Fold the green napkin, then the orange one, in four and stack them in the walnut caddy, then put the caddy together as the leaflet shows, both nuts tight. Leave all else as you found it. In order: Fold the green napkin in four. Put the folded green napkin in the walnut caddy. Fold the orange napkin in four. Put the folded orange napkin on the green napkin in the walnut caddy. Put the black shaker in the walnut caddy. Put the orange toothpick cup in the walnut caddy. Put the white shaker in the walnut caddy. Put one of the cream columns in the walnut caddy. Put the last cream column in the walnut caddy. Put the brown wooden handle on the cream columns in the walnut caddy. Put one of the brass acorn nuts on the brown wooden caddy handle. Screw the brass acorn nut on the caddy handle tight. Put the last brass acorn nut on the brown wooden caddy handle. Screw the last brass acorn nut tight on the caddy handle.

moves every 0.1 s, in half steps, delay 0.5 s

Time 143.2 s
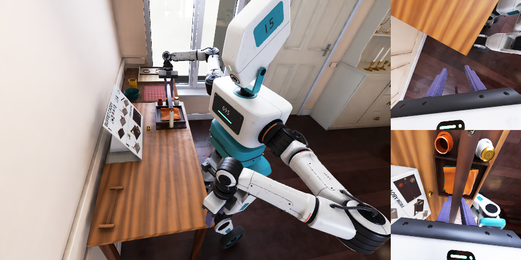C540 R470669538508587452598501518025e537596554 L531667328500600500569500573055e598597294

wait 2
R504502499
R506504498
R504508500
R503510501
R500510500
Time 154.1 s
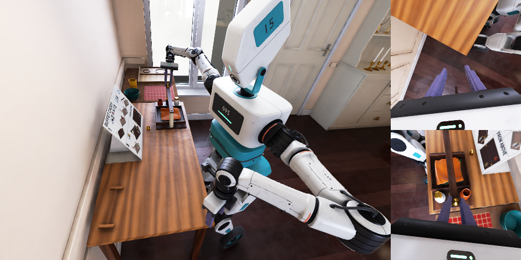C540 R463669576496588452400499508024e514599551 L531667328500600500569500573055e598597294

hold
hold
hold
R503500501508500499500
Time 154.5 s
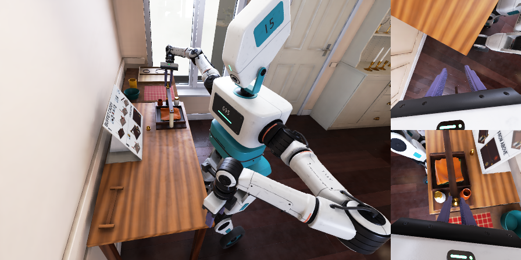C540 R463669576496588452400500508024e513599551 L531667328500600500569500573055e598597294

R501504502523500497500
R501504504537500496500
R501504504548500496500
R501502504551500497500
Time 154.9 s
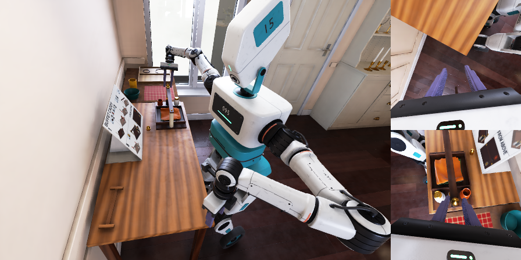C540 R463669576496588452400500508038e513599551 L531667328500600500569500573055e598597294

R501500502544500497500
R499500503532500498462
hold
hold
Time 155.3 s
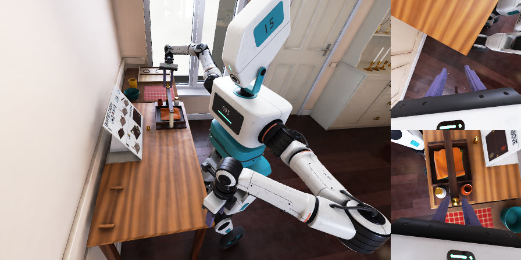C540 R463670577498596471400500508038e520591551 L531667328500600500569500573055e598597294

hold
R499500498500498500500
hold
hold
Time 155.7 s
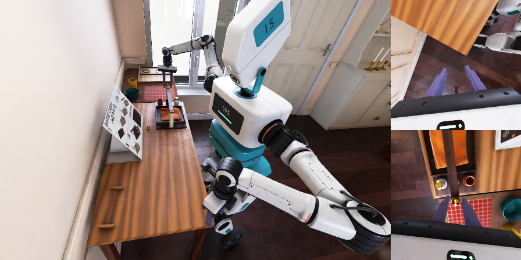C540 R463670577500600500400500508038e527577547 L531667328500600500569500573055e598597294

hold
hold
R499502498500544500500
R499502498500590500500
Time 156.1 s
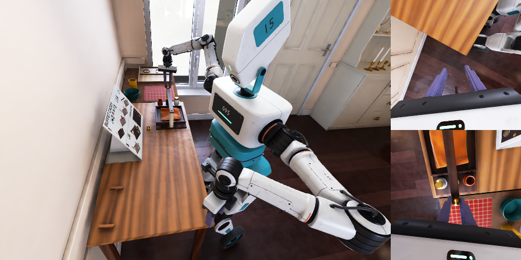C540 R463670577500600500400500507025e527576547 L531667328500600500569500573055e598597294

R499502498500604500500
R499502498500604500500
R499502498500606500500
R499502498500606500500
R499502498500606500500
R499502498500606500500
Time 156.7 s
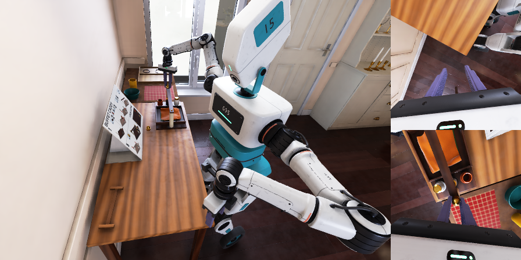C540 R463670577500600500408500539024e525575546 L531667328500600500569500573055e598597294

R497502499500604500500
R497502499500604500500
R497502499500606500500
R497502499499606498500
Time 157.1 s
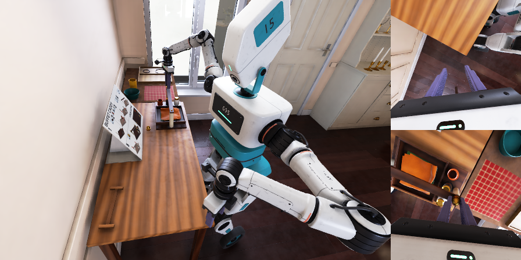C540 R464670577500600500464500593024e522570542 L531667328500600500569500573055e598597294

R499502498499606498500
R499502498500604500500
R499502498500604500500
R497502499500606500500
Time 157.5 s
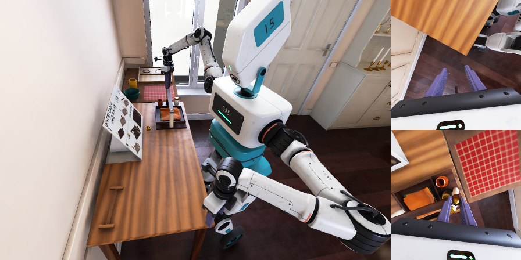C540 R464670577499600500541500591024e516566538 L531667328500600500569500573055e598597294

R499502498499606498500
R499502498499604498500
R499502498500604500500
R499502498500606500500
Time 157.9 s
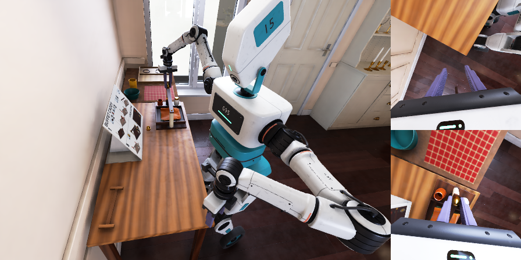C540 R464670577499600500594501534024e510563533 L531667328500600500569500573055e598597294

R499502498499606498500
R499502498499606498500
R499502498500604500500
R499502498500598500515
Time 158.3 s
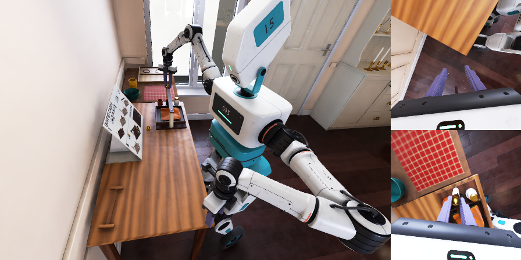C540 R463670577500600500594500466024e502561528 L531667328500600500569500573055e598597294

R499502498497560499512
R499502498497520499500
hold
R499500498500500500500
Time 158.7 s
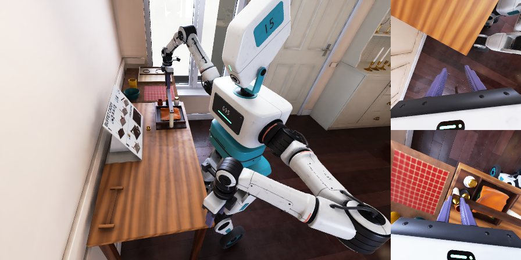C540 R463670577500600500531500405024e495562523 L531667328500600500569500573055e598597294

hold
R501498502500492500500
R501500502500456500500
R500502500500416500500
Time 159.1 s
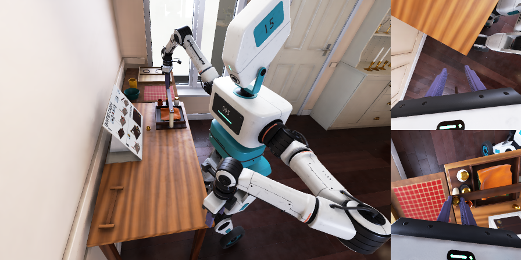C540 R463670577500600500485500401026e490563520 L531667328500600500569500573055e598597294

R500500500500398500500
R500500500500396500500
R500500500500398500500
R500500500500398500500
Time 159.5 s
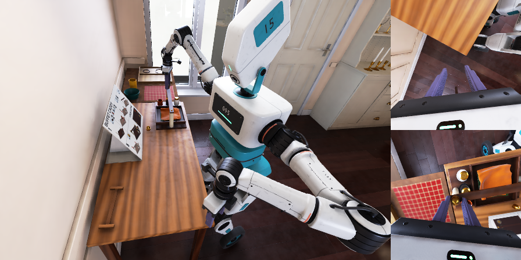C540 R463670577500600500487500401036e490563520 L531667328500600500569500573055e598597294

R500500500500396500500
R500500500500396500500
R500500500501398502500
R500500500501398502500
